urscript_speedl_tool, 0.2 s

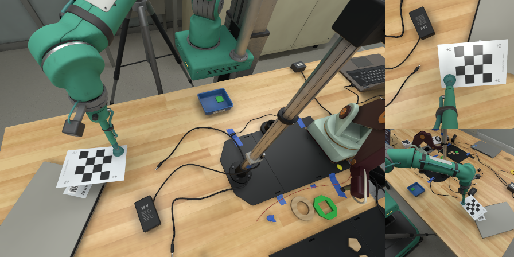R -198 511 228, -1 99 -11, -97 -3 -23, 0. Camera 594, 4 85 53, 100 -5 0

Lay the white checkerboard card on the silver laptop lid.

speedl(in_tool([0.072, 0.174, 0.043, -0.05, 0.03, 0.61]), a=5)
rq_move(255)
